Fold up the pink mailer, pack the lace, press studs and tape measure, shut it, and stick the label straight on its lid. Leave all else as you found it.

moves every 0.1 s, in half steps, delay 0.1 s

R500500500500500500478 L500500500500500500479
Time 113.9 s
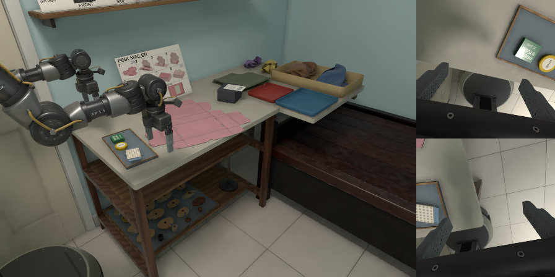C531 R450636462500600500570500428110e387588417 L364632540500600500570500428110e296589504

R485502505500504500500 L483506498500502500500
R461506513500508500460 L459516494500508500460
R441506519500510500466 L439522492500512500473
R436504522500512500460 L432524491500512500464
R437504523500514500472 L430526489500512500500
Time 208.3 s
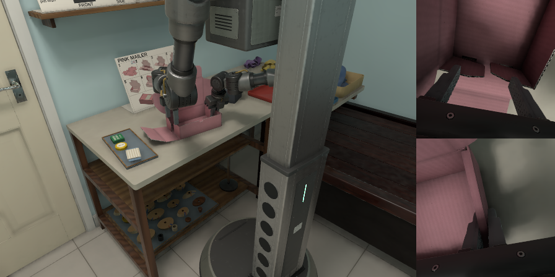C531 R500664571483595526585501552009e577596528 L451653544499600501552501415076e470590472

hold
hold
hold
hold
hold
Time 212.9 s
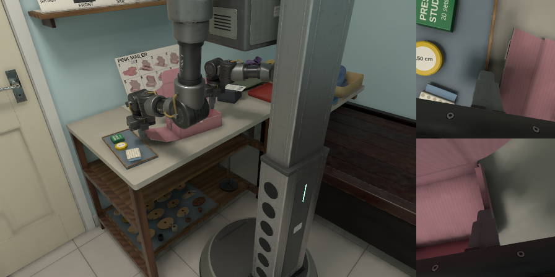C531 R497652572491599514585500553000e571594532 L418663521484595526585500552000e479596451

hold
L509500511
L517496516
L520480519
L522462518
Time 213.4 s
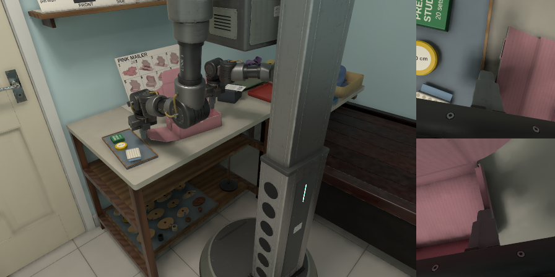C531 R497652572491599514585500553000e571594532 L421662522484595526585500552000e480596451

L526452522
L529450525500500500514
L531450526500500500507
L535452527500500500520
L539458529
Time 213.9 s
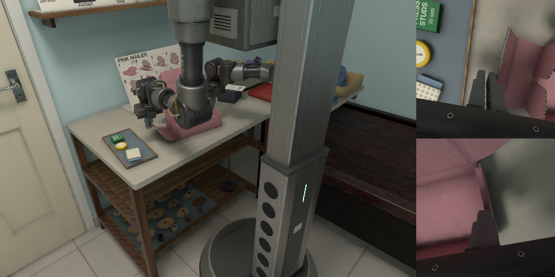C531 R497652572491599514585500553000e571594532 L428650527484595526585500552004e482596449

L543464530500502500532
L549472532
L552482535500500500526
L553490537
L553498537499500499505
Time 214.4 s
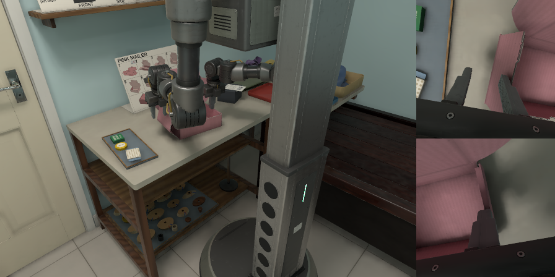C531 R497652572491599514585500553000e571594532 L440641534483595526585501552050e477596448

L551516537
L543534533
L536548526
L528556520
L519560515499500501500
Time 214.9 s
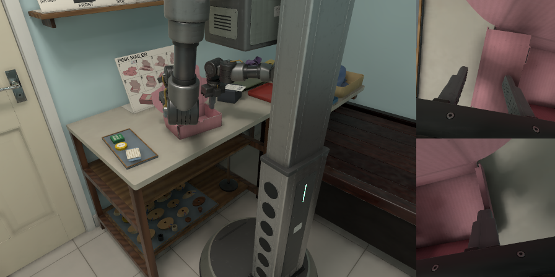C531 R497652572491599514585500553000e571594532 L453647542483595526585501552055e475596452

L513558512497500506503
L503550506496502507503
L496542499496502504492
L491534497
L489530498497500500478
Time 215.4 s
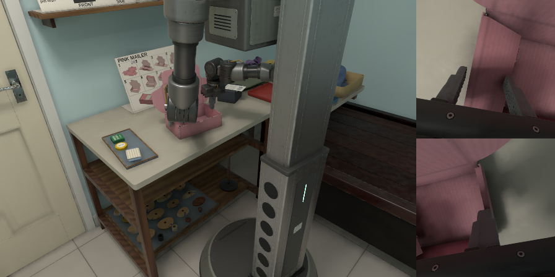C531 R497652572491599514585500553000e571594532 L455659543480595524585505552058e474595454

L486526495
L489520498500500500488
L489512498503500497500
L492508500504500493490
L490506499504500493490
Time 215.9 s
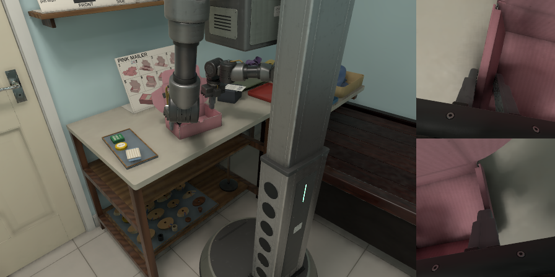C531 R497652572491599514585500553000e571594532 L453663542481595525585504552026e475595454

L491506497503500494490
L493506499500500497491
L494506500499500501493
hold
L496504502499500501495
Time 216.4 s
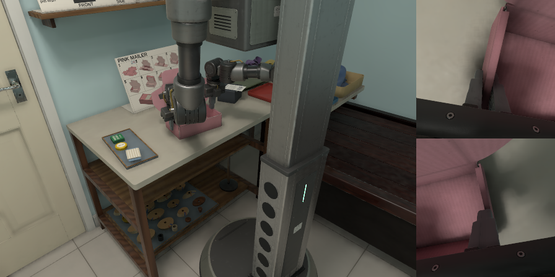C531 R497652572491599514585500553000e571594531 L452663541486595528585497552010e479596453

L496504502500500500495
hold
hold
L499508501500500497514
L500512503
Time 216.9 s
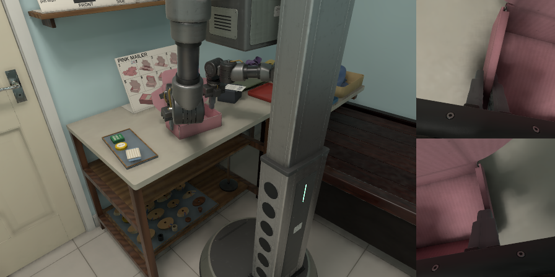C531 R497652572491599514585500553000e571594531 L452663541484595527585499552008e478596453

L500518503
L499516504501500499491
L497512503
L497512503
L499514501500500500497
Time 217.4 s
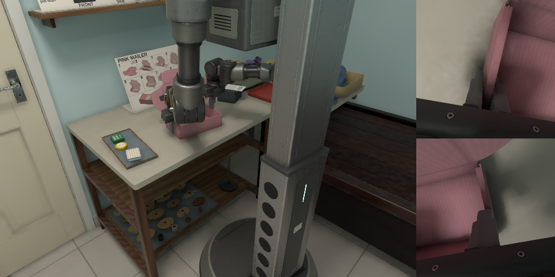C531 R497652572491598514585500553000e571594531 L452666541485595527585499552010e478596453

L499514504
hold
hold
L497520503
L496524502
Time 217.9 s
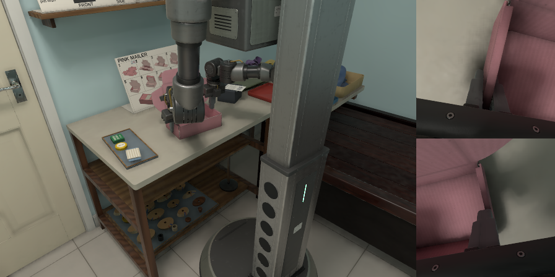C531 R497652572490598515585500553000e571594531 L452666541484595527585499553009e478596454

hold
hold
hold
L497512503500502497515
L497498503
L496474504499500499500
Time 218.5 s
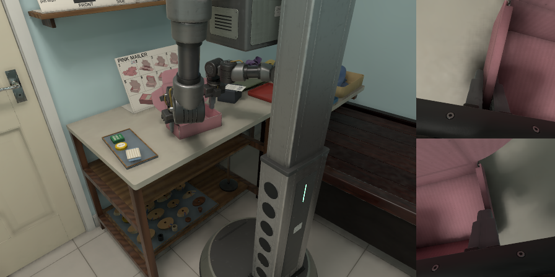C531 R497652572490598515585501553000e571594531 L452666541484595527585499552013e478596454

L499446504
L500438503496500499500
L499438507491500497500
L496446513484500493500
L495458514480500489476
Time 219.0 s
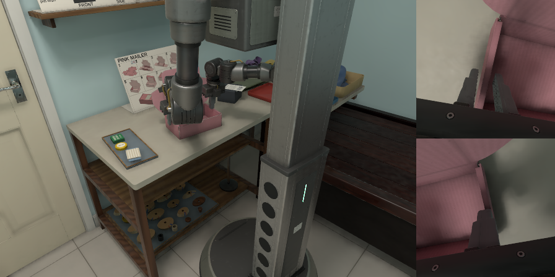C531 R497652572491599514585500553000e571594531 L451654541485596524585500552024e477596453

L498478511484500491500
L502496507
L502510504
L500516503
L499520504
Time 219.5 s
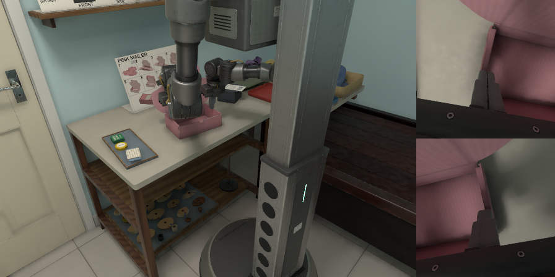C531 R497652572491599514585500553000e571594531 L451649543491599514585500552000e476594460

L499520504
L497518503
L497516503
L497522503
L497526503
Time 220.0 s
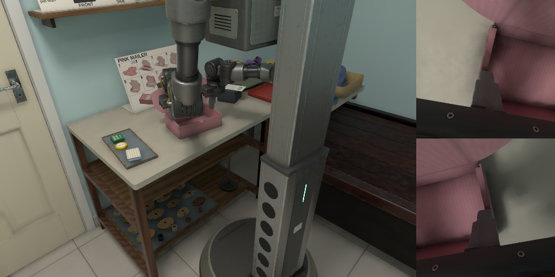C531 R497652572490598515585500553000e571594531 L452651543491598515585500552000e476594461

hold
hold
R510494507506492500514 L487498493500502500514
R524470512511482502523 L478476479500502500520
R544458520522466509500 L457476449500506500500
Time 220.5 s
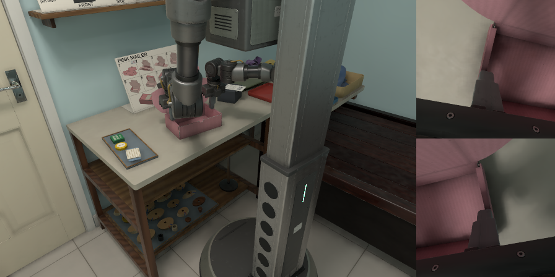C531 R498651572490598516584500554000e573595532 L451651543491599514586500552000e476595460

R561460519529454516530 L442490415500508500530
R570464513532454524500 L430504393500510500500
R564464511528460532506 L425510393500510500521
R553470508520474538500e562498364 L429514406500510500500
R543476504511486541500e554490405 L443512424500508500500
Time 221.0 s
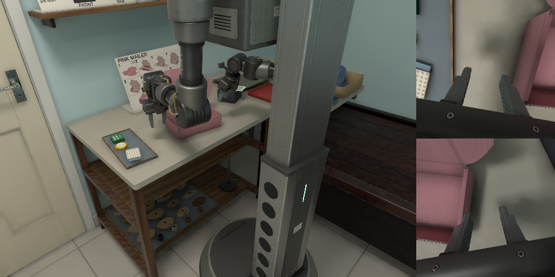C531 R512641576466589530561496580041e598597522 L436649522492599515589500545052e482597449

R537478505508490544503e567486464 L447510431499508501516
R529472513506482547500 L441508425499508501500
R514464526503470547500 L438510420499508501510
R485458554501454534500 L445510427500508500500
R456454582502440521500 L454508441500506500500
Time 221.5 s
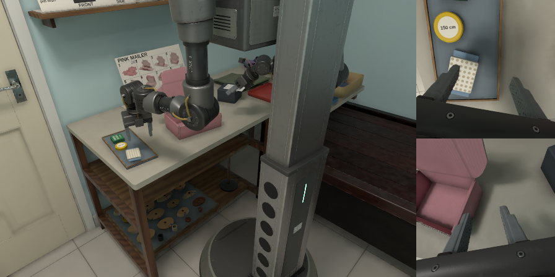C531 R520633579430566527545511589044e615594516 L420652502494599516592500538080e488597450

R442454597505436515500 L472506468
R446456592505438513500
R457460575505448510500 L499500499499500501500
R469464556503460508500
R481480529502478504500
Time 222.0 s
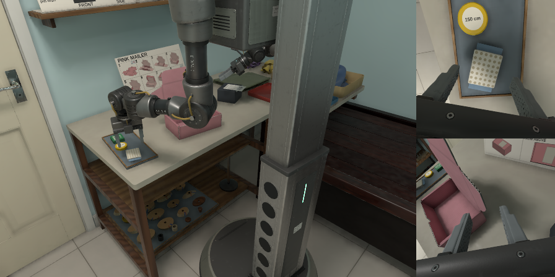C531 R508622601417554489494510599044e607584563 L414653494494599516594500535080e487596452

R493492510
hold
hold
R500500500
hold
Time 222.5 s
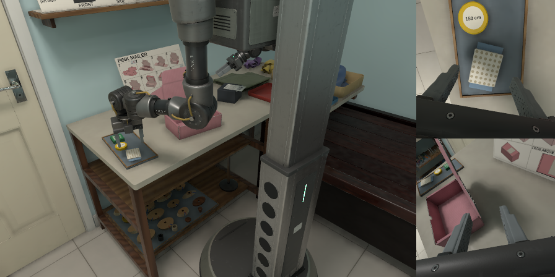C531 R506620604417553481484509598044e603580572 L414653494494599516594500535080e487596451

R499500499 L500500497
R500500497
hold
hold
hold
L500524500500502500500
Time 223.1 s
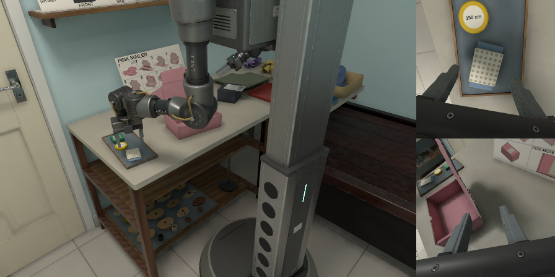C531 R506620604417553482484509598044e603580571 L414653493494599516594500535080e487596451

L501548499
L503556497500502500500
L500546497
L500534500
L501522501
